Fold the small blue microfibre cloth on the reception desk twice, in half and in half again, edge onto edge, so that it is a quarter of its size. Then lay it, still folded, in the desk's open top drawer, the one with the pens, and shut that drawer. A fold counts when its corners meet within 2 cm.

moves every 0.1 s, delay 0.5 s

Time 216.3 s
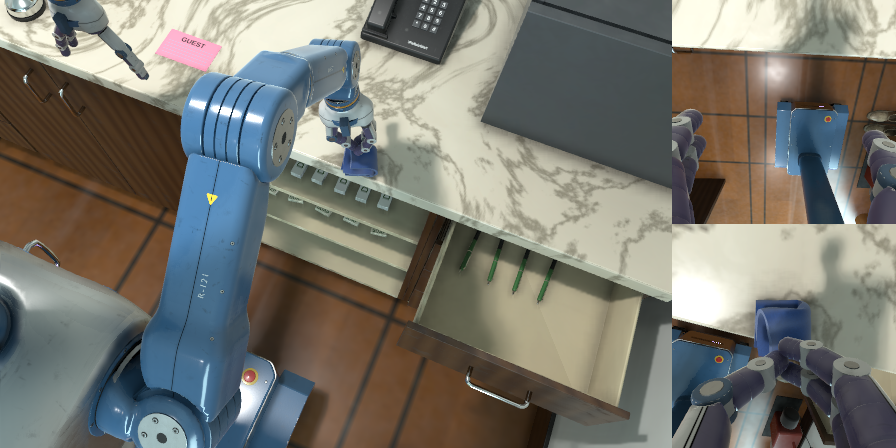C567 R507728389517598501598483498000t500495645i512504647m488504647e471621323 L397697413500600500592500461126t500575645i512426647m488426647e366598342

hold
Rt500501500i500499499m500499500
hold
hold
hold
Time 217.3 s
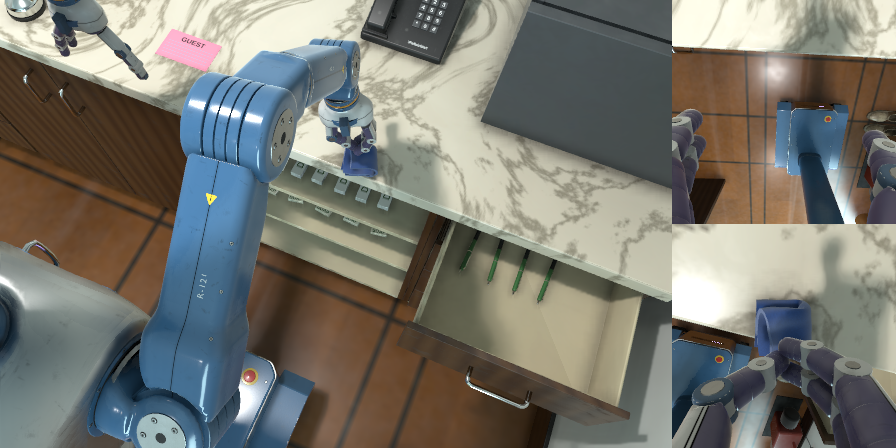C567 R507728389517598501598483498000t500496645i512504647m488504647e471621323 L396697413500600500592500461126t500575645i512426647m488426647e366598342

hold
hold
hold
hold
hold
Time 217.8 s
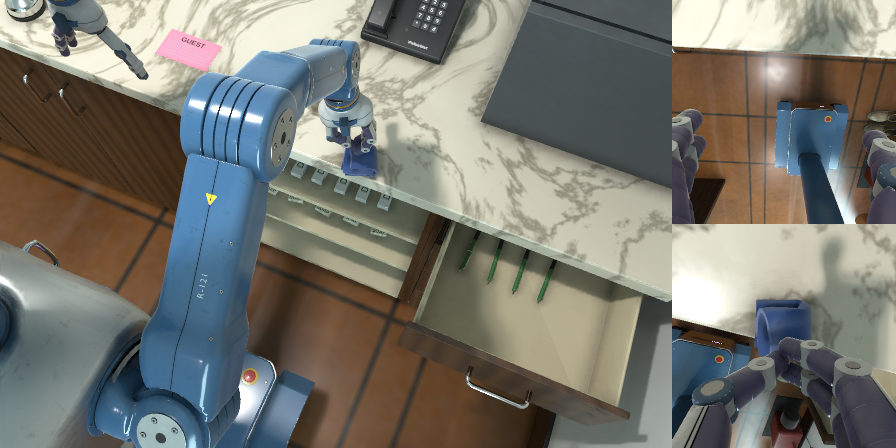C567 R507728389517598501598483498000t500496645i512504647m488504647e471621323 L396697413500600500592500461126t500575645i512426647m488426647e366598342

hold
hold
hold
hold
hold
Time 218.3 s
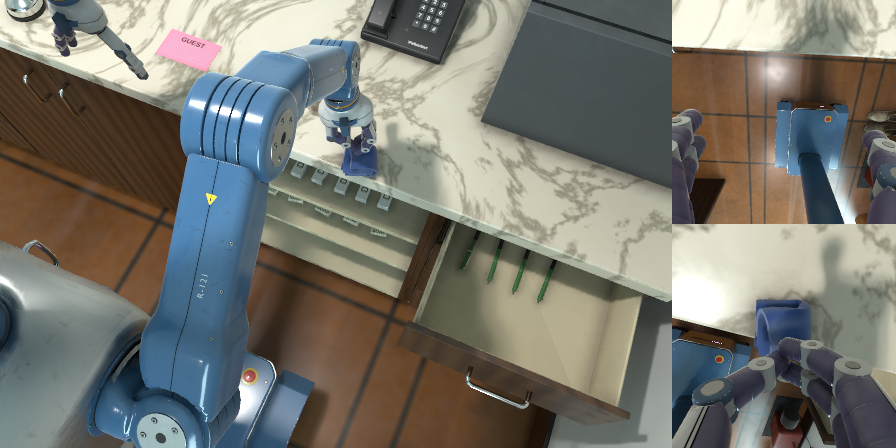C567 R507728389517598501598483498000t500496645i512504647m488504647e471621323 L396697413500600500592500461126t500575645i512426647m488426647e366598342

hold
hold
hold
hold
hold
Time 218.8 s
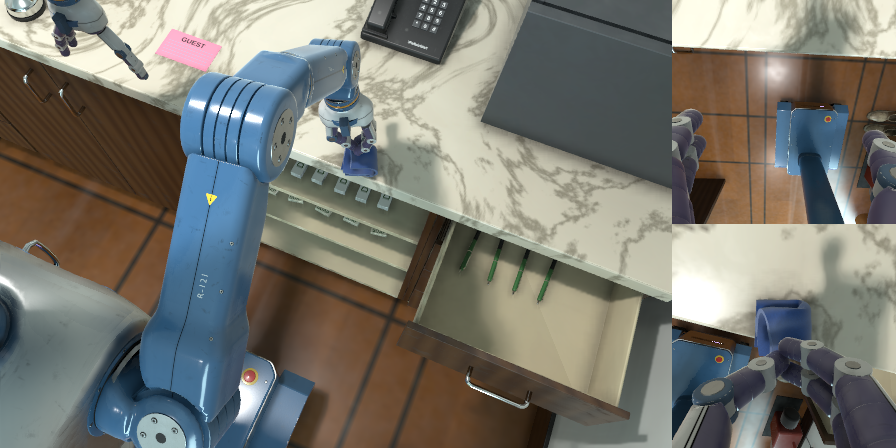C567 R507728389517598501598483498000t500496645i512504647m488504647e471621323 L396697413500600500592500461126t500575645i512426647m488426647e366598342

hold
hold
hold
hold
hold
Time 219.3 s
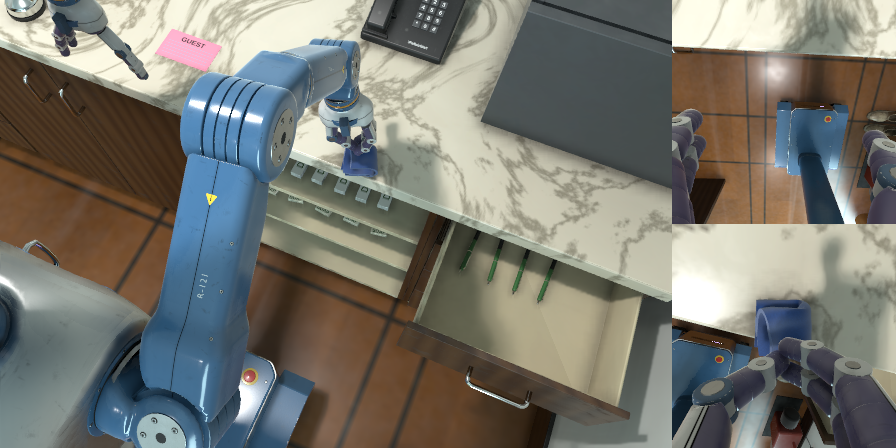C567 R507728389517598501598483498000t500496645i512504647m488504647e471621323 L396697413500600500592500461126t500575645i512426647m488426647e366598342

hold
hold
hold
hold
hold
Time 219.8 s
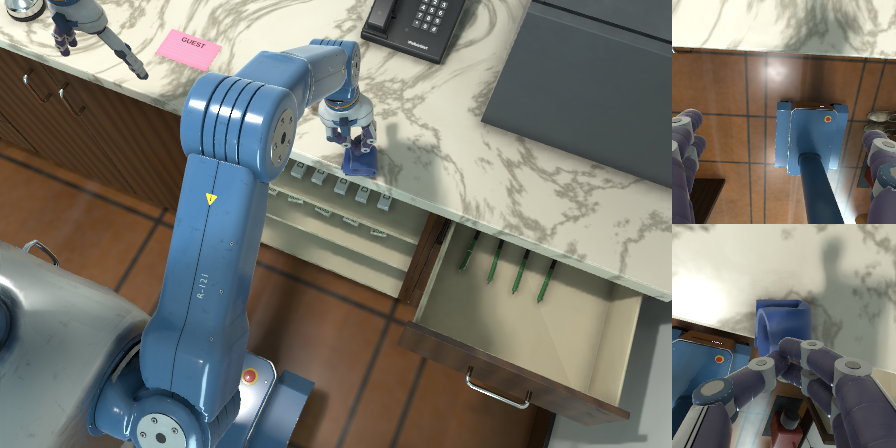C567 R507728389517598501598483498000t500496645i512504647m488504647e471621323 L396697413500600500592500461126t500575645i512426647m488426647e366598342

hold
hold
hold
hold
hold
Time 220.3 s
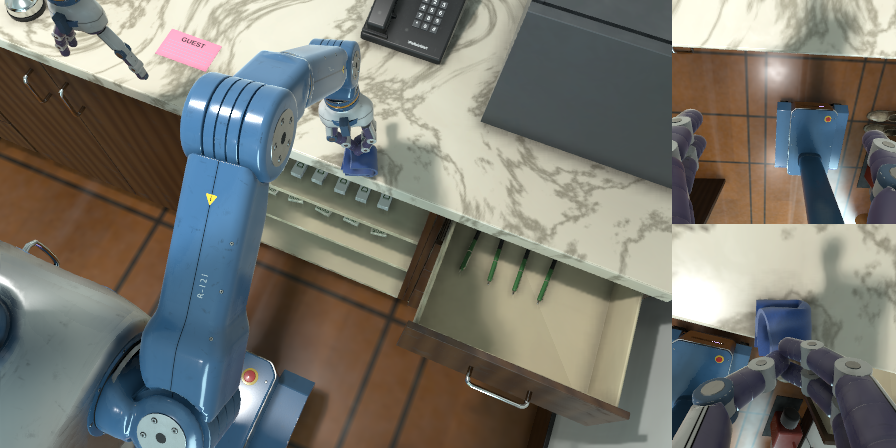C567 R507728389517598501598483498000t500496645i512504647m488504647e471621323 L396697413500600500592500461126t500575645i512426647m488426647e366598342

hold
hold
hold
hold
hold
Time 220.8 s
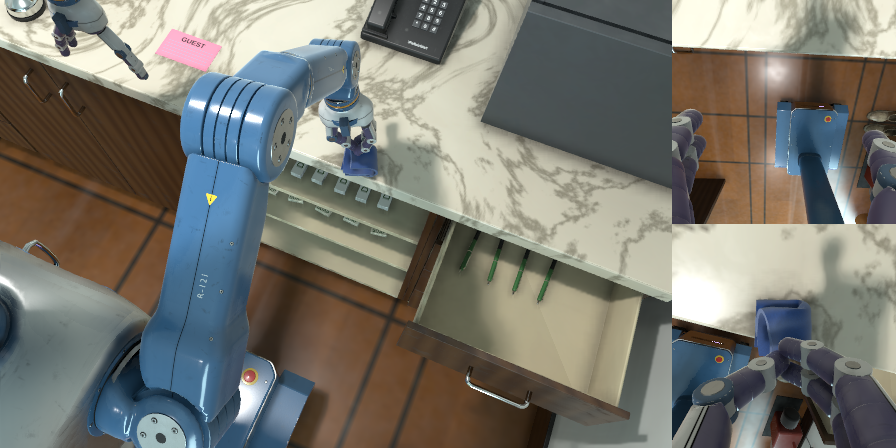C567 R507728389517598501598483498000t500496645i512504647m488504647e471621323 L396697413500600500592500461126t500575645i512426647m488426647e366598342

hold
hold
hold
hold
hold
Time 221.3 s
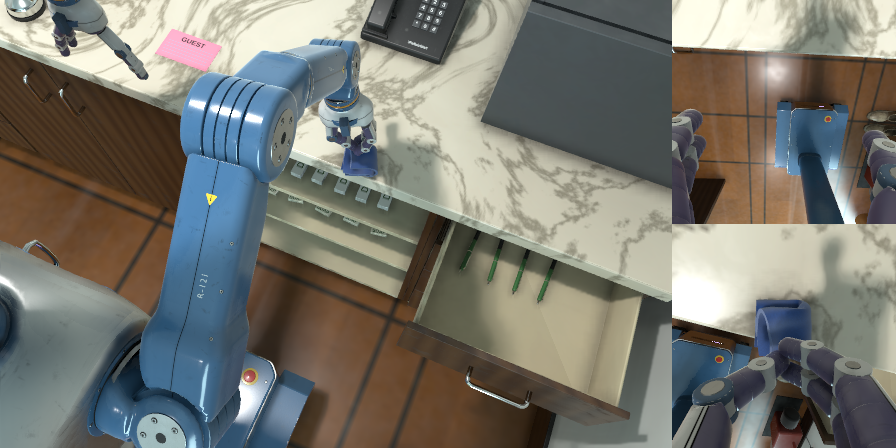C567 R507728389517598501598483498000t500496645i512504647m488504647e471621323 L396697413500600500592500461126t500575645i512426647m488426647e366598342

hold
hold
hold
hold
hold
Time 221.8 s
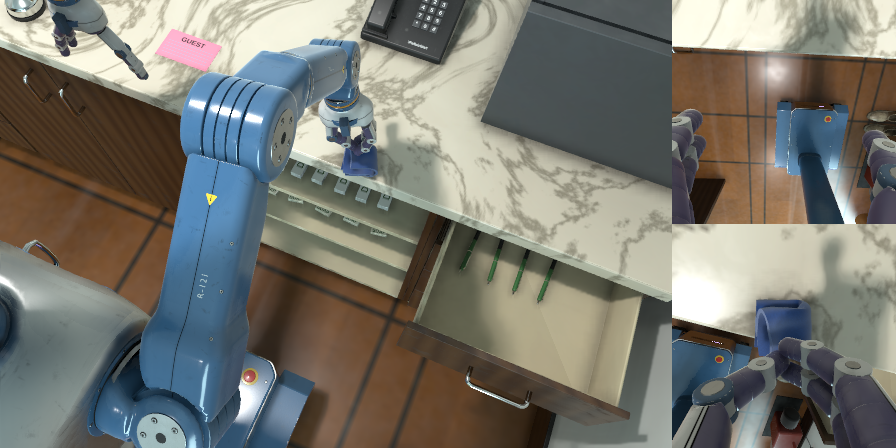C567 R507728389517598501598483498000t500496645i512504647m488504647e471621323 L396697413500600500592500461126t500575645i512426647m488426647e366598342

hold
hold
hold
hold
hold
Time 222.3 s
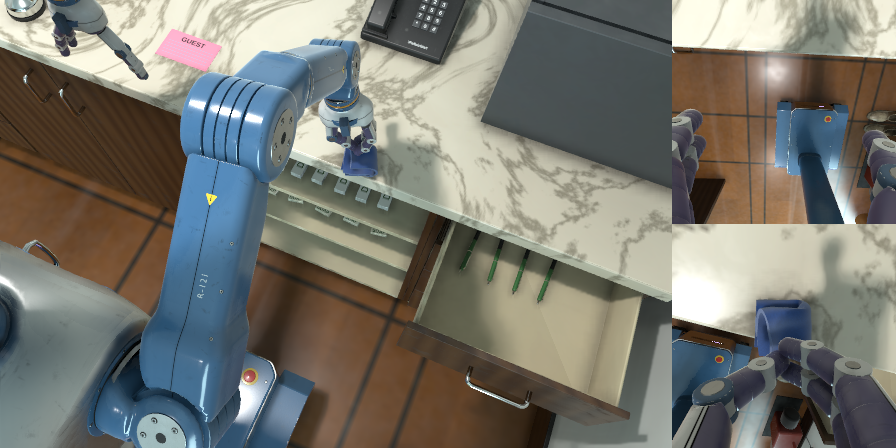C567 R507728389517598501598483498000t500496645i512504647m488504647e471621323 L396697413500600500592500461126t500575645i512426647m488426647e366598342

hold
hold
hold
hold
hold
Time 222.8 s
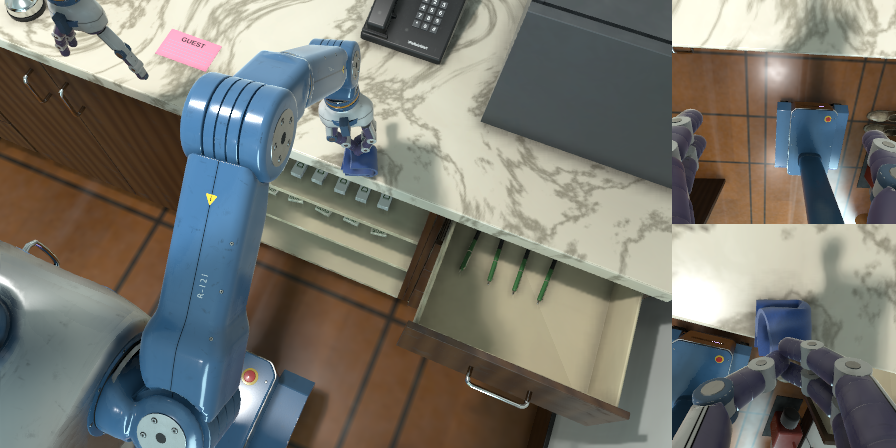C567 R507728389517598501598483498000t500496645i512504647m488504647e471621323 L396697413500600500592500461126t500575645i512426647m488426647e366598342

hold
hold
hold
hold
hold
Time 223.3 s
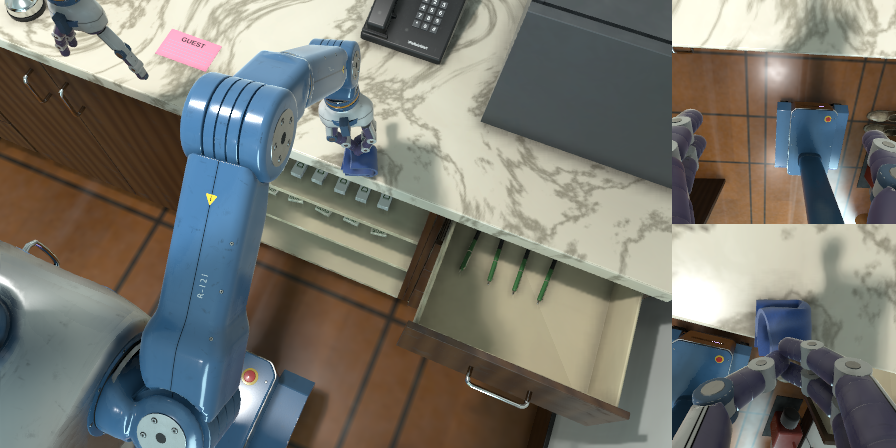C567 R507728389517598501598483498000t500496645i512504647m488504647e471621323 L396697413500600500592500461126t500575645i512426647m488426647e366598342

hold
hold
hold
R507503495500500503500
R516508493500500507500
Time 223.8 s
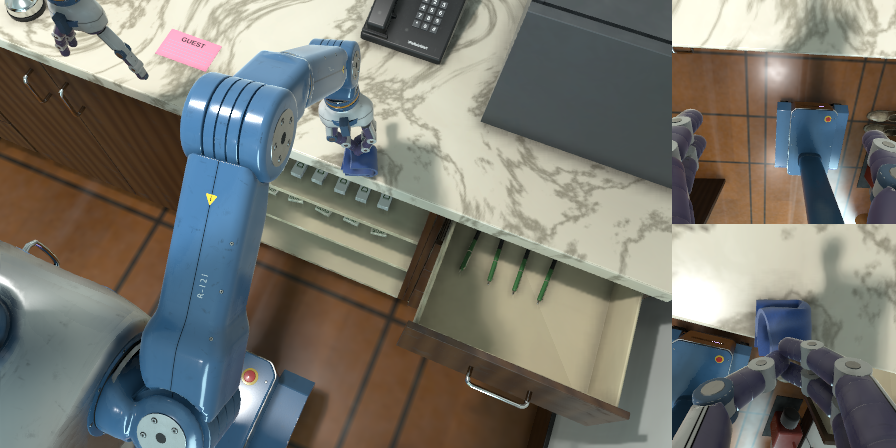C567 R507728389517598501598483498000t500496645i512504647m488504647e471621323 L396697413500600500592500461126t500575645i512426647m488426647e366598342

R523512491500500510500
R526514490501500510500
R522514491501500508500
R515515493500500505500
R508515495500500502500
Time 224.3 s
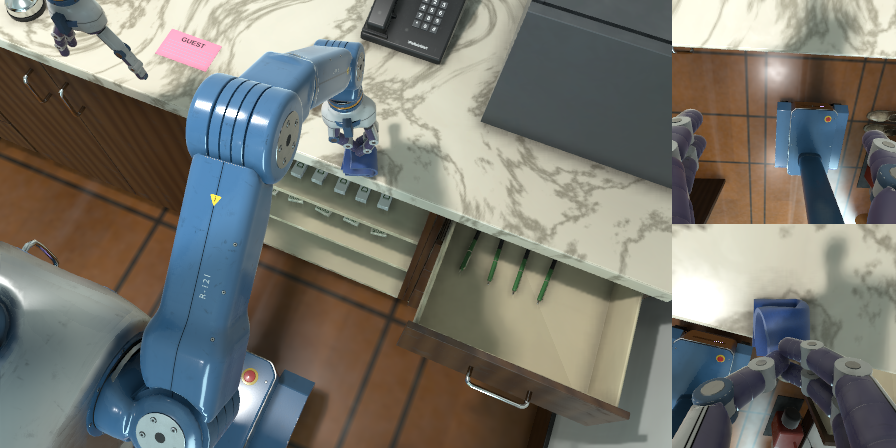C567 R508729388515599500599485498000t500496645i512504647m488504647e472621323 L396697413500600500592500461126t500575645i512426647m488426647e366598342

R504514496
R499509498
R495504498
R493499499t500506498i500493498m500493498
R491497499t500509496i500490497m500491497
